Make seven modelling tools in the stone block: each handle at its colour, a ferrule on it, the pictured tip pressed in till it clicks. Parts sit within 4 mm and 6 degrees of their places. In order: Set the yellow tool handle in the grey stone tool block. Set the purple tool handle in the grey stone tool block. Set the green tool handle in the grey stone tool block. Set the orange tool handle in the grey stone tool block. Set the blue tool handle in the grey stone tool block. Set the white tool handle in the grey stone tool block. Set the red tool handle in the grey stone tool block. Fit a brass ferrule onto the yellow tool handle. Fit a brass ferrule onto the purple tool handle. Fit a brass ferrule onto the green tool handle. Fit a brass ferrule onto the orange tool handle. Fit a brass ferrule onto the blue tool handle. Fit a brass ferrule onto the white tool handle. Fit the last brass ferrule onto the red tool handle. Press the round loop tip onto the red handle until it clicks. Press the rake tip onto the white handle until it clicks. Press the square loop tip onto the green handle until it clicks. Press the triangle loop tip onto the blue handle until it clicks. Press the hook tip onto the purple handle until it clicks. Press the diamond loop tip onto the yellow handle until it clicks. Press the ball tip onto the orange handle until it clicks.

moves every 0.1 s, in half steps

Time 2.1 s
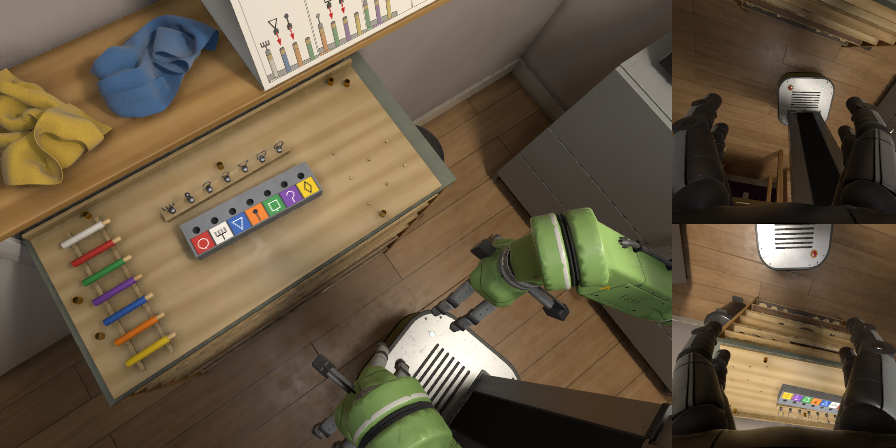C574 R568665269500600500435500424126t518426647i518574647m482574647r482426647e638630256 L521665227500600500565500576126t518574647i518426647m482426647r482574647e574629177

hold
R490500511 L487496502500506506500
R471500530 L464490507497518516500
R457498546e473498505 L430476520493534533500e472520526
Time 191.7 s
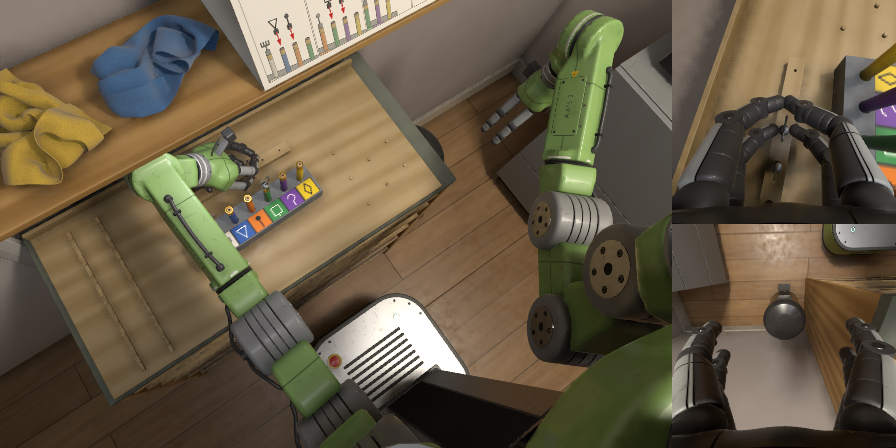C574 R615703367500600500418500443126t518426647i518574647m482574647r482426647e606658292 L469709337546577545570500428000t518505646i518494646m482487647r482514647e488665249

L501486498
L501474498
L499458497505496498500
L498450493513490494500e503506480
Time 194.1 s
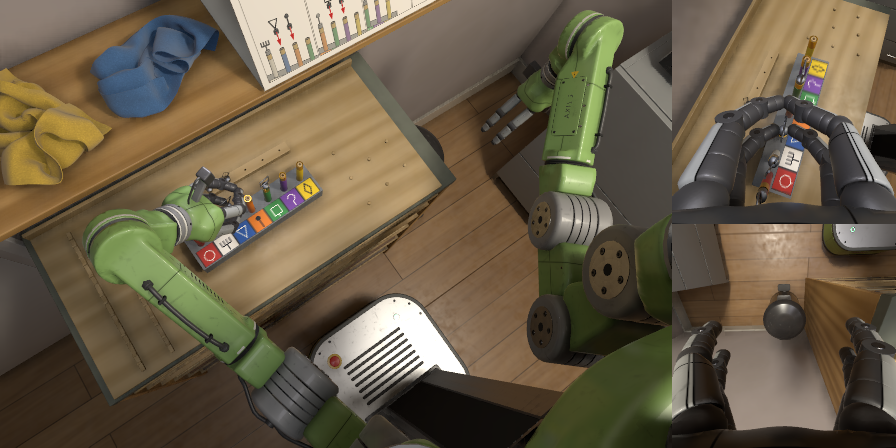C574 R615703366500600500418500443126t518426647i518574647m482574647r482426647e606658292 L466683307537577552581500442000t518505646i518494646m482488647r482512647e498662228

hold
hold
L501500498
L499502497
L499506497
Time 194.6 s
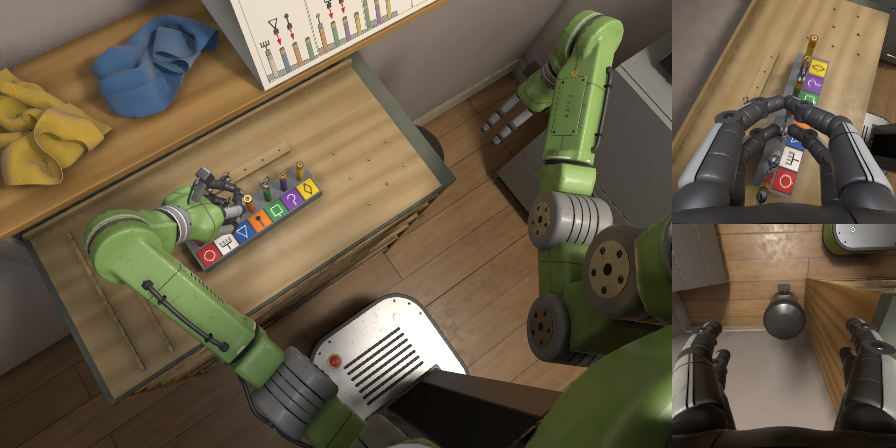C574 R615703367500600500418500443126t518426647i518574647m482574647r482426647e606658292 L466683308537577552581500441000t518505646i518494646m482488647r482512647e497663228

L499506496
L501506496
L501506498
hold
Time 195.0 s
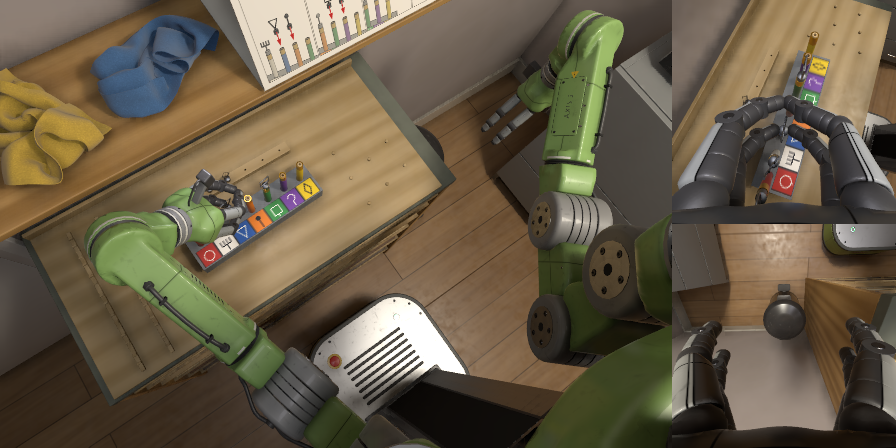C574 R615703367500600500418500443126t518426647i518574647m482574647r482426647e606658292 L466685307537576552581500441000t518505646i518494646m482488647r482512647e498663228

hold
L501508498t500492496i500513494m500516493r500484493
L501512498t500488494i500518491m500521490r500479490
L501516498i500518490
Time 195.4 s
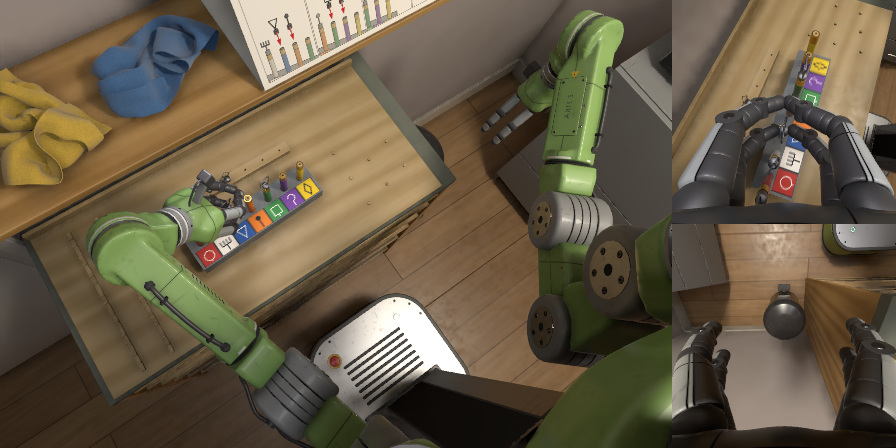C574 R615703367500600500418500443126t518426647i518574647m482574647r482426647e606658292 L466685308537576552581501441000t518505646i518494646m482488646r482512646e498664228

L501516496i500518490m500521490r500479490
L501516496r500479490
hold
hold
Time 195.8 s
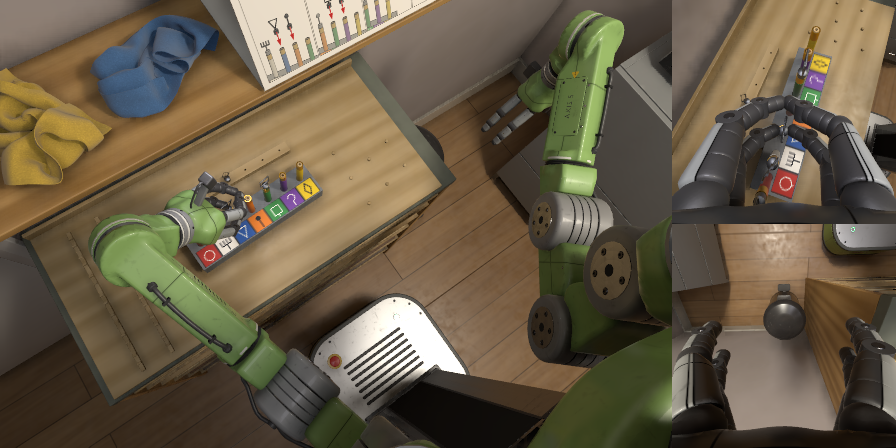C574 R615703366500600500418500443126t518426647i518574647m482574647r482426647e606658292 L466687307537577552581501441000t518505646i518495645m482489646r482512646e498664228

hold
L501502498
L501498498
hold
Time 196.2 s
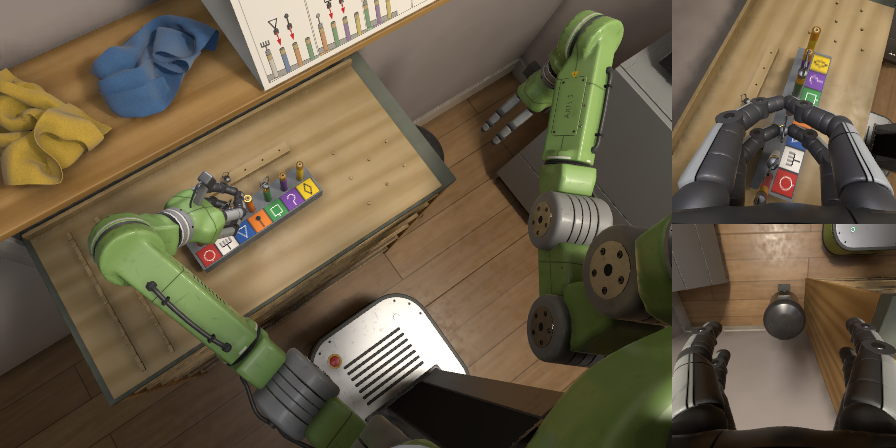C574 R615703367500600500418500443126t518426647i518574647m482574647r482426647e606658292 L466686307537577552581500442000t518505646i518495645m482489646r482512646e498664228

hold
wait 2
Lt500494496i500511494m500515493r500485493
Lt500504499i500499499m500504498r500496498
Lt500511501i500490501m500496500r500504500
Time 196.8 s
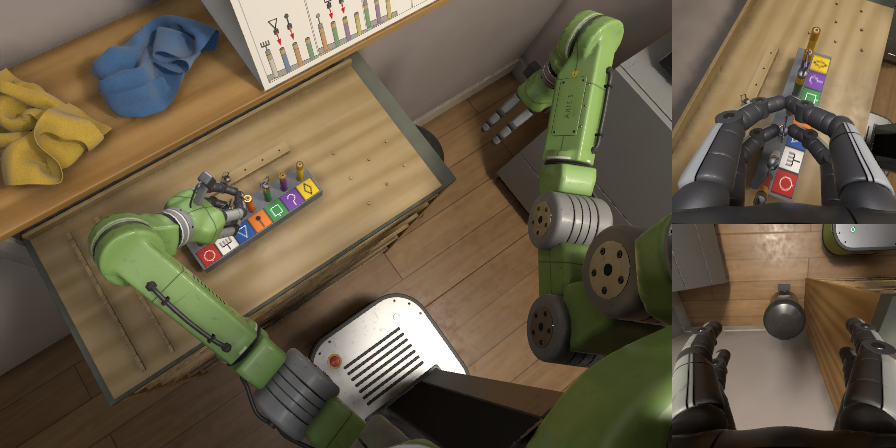C574 R615703367500600500418500443126t518426647i518574647m482574647r482426647e606658292 L466686307537577552581500441000t518507645i518494645m482488646r482512646e498664228

Li500489501m500495500r500505500
Li500491502m500495501r500505501
hold
Lt500501500m500499500r500501500
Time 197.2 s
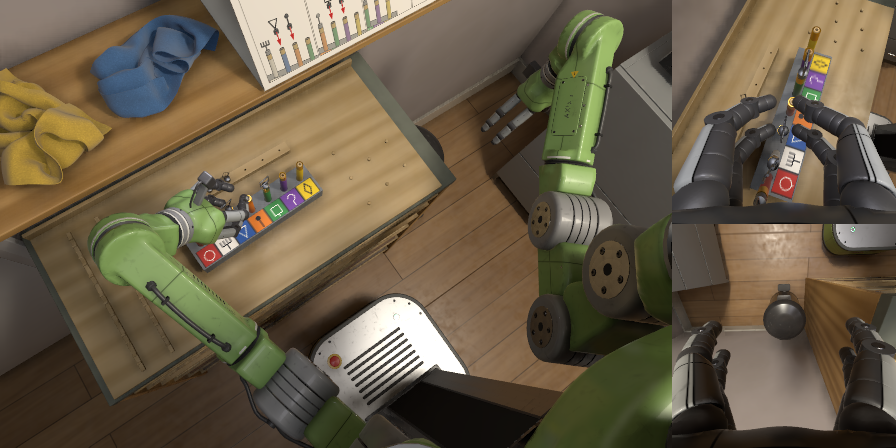C574 R615703367500600500418500443126t518426647i518574647m482574647r482426647e606658292 L466687307537577552581500441016t518516647i518484647m482483647r482518647e498664228

L499496497i500499500
L496484492
L492470487503500497500
L490452486512500489500e485486495
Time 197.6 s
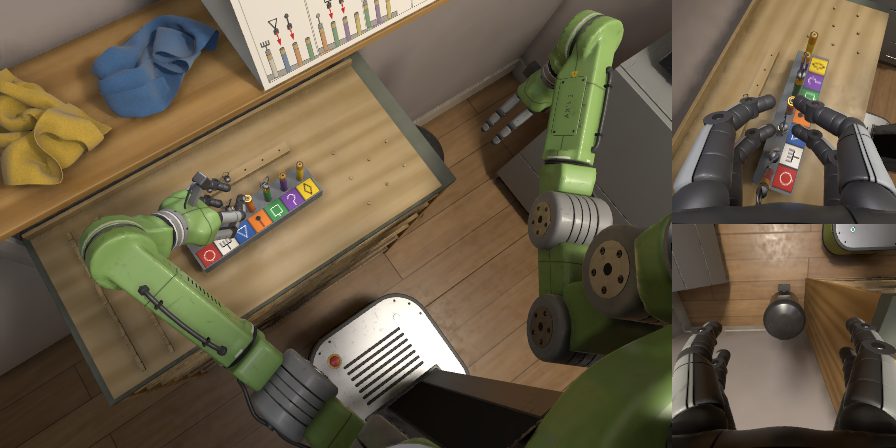C574 R615703367500600500418500443126t518426647i518574647m482574647r482426647e606658292 L465682306539575554581500442017t518517646i518483647m482483646r482517647e497663228

L487442494522498478500e476492496
L477448507532494473500e473502493
Re499500502 L463464521539492473500e469516498
L448494541538494475500
